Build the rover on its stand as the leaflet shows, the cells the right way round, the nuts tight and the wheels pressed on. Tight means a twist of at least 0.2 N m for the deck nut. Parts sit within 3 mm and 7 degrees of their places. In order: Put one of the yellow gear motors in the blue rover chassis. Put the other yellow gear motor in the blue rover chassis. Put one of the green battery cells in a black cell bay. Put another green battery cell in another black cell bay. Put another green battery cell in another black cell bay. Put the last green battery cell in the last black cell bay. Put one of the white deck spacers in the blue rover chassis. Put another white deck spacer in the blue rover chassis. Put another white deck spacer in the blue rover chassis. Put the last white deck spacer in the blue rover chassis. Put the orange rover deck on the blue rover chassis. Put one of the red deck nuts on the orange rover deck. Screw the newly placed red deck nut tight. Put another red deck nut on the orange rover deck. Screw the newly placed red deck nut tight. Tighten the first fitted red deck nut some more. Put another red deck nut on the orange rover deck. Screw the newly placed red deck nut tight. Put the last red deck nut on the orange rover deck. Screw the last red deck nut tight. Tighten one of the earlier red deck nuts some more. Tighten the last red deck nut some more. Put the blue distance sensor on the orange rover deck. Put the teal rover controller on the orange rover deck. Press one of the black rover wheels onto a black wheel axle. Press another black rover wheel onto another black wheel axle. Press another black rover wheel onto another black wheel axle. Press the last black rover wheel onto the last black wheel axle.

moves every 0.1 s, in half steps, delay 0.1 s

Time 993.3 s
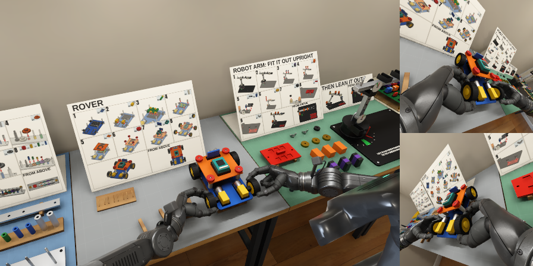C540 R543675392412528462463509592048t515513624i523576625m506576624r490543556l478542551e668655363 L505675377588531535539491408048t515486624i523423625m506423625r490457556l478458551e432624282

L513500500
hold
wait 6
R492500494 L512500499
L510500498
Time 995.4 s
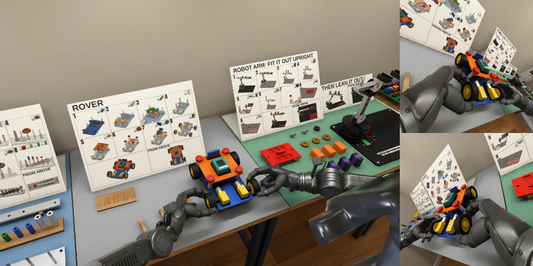C540 R543675392412528462463509592048t515513624i523576625m506576625r490543556l478542551e669655363 L504675377588531535539491408048t515486624i523423625m506423625r490457556l478458551e432625281

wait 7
R501498498 L503496499
hold
hold
hold
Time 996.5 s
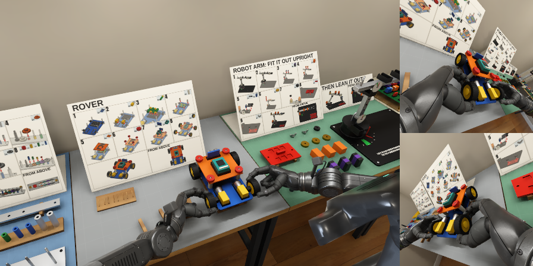C540 R543675392412528462463509592049t515512624i524577625m506576625r490543556l478542551e669655363 L504675377588531535539491408049t515487625i523422626m505423625r490457556l478458551e432625281

Rt502513499i499493499m500495499 Lt500488499i500506499m500507498
Rt500501500i500499500m500499500 Lt500499500i500500501m500501500
Rt500499500i500501500m500501500 Lt500501500i500499500m500499500
Rt500499500i500502500m500502500 Lt500501500i500498500m500498500
R499500497t500499500i500502500m500502500 Lt500502500i500498500m500498500
Rt500498500i500503500m500503500 Lt500502500i500497500m500498500
Rt500493500i500509500m500509500r500498504l500498503 Lt500507500i500492500m501491500r500502504l500502503
Rt500492500i500511500m500511500r500499503 Lt500509500i500490500m501488500r500501504l500501503
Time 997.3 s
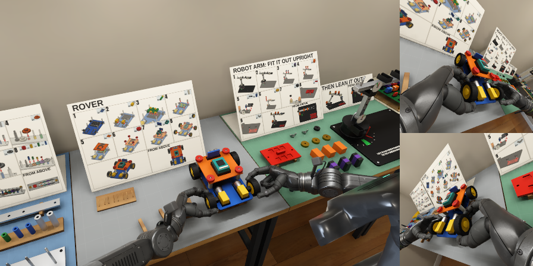C540 R543675392412528462463509592055t515510624i524580625m506580625r490543556l478542551e668655363 L505675377588531535539491408055t515489625i523419626m505419625r490457556l478458551e432624281

Rr500498507l501498506 Lm501491500r500502507l501502506
Rm500505500r500499504l500500504 Lt500503500l501500504
Rl500499502 Lr500500504l500500503
Rr500500502l500500502 Lr500500502l500500502
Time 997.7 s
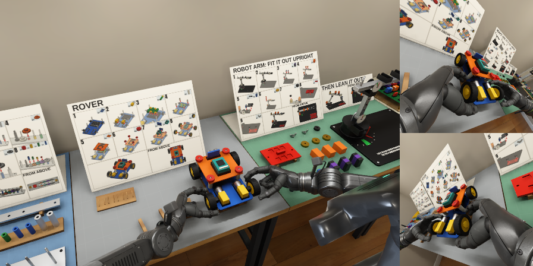C540 R543675392412528462463509592073t515502624i524590625m506590625r490541562l478540556e668655363 L505675377588531535539491408073t514497625i523410626m507409625r490459563l479460557e432625281

Rt500501500r500500502 Lr500500502
Rt500501500
Rr500500502l500500502 Lr500500502l500500501
Rr500500502
Ll501501501
R501496498
R504494500 L497496496r500501500
R508492502 L491494496
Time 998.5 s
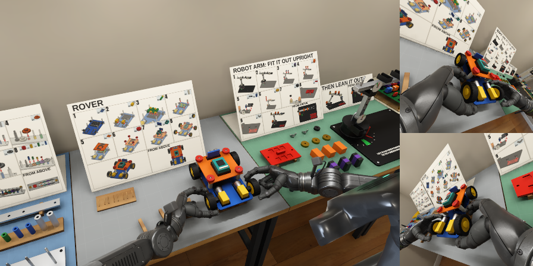C540 R543675392412528462463509592073t515503624i524590625m506591625r490541566l478540560e668655363 L505675377588531535539491408073t514497625i523410626m507409625r490459566l479461559e432625281

R513492504e507472503 L486492493
R519490507 L480490490
R524486509 L477486489
R526482510501500498500 L475482488
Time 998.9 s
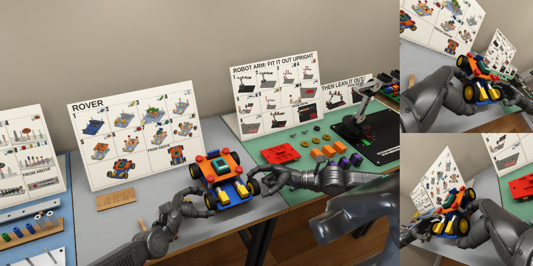C540 R546674393412528462463509592073t515503624i524590625m506591625r490541566l478540560e670650363 L501673376588531535539491408073t514497625i523410626m507409625r490460566l479461559e431626278

R528474511502500496500 L474474490499500502500
R527466513503500493500 L475466492497500505500
R525456512505500489500 L475456492495500511500
R523450511506498487500 L474452490496500513500
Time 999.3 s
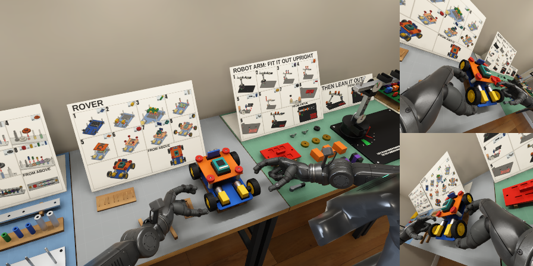C540 R551669396413532462463509593073t515503624i524590625m506591625r490541566l478540560e673641362 L496668374588534534539491409073t514497625i523410626m507409625r490460566l479461559e430625271

R523442511506500487500 L473446491496500513500
R523440511506500487500 L471444491493500514500
R523440511505500485500 L471442491493500514500
R523442511505500485500 L471444491495500515500
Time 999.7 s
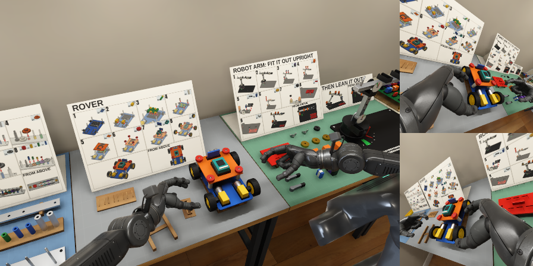C540 R555660398416539464464509593073t515503624i524590625m506591625r490541566l478540560e676636360 L491660373585542533540491409073t514497625i523410626m507409625r490460566l479461559e432613267

R525444512506500487500 L472448493496500513500
R523448511505500489500 L476450495496500513500e505484476
R518460509504500491500 L482460496496500509500
R509476504503500493500 L487472496497500505500
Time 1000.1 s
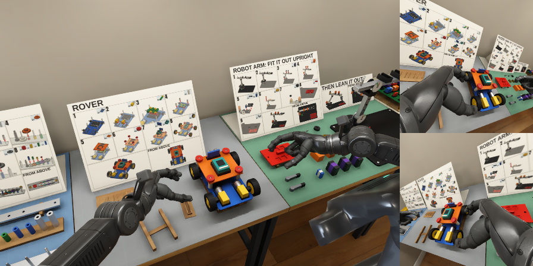C540 R561649401420549465465509593073t515503624i524590625m506591625r490541566l478540560e677633358 L485649372580552532541492409073t514497625i523410626m507409625r490460566l479461559e434606262

R504488502
L499494497
hold
hold
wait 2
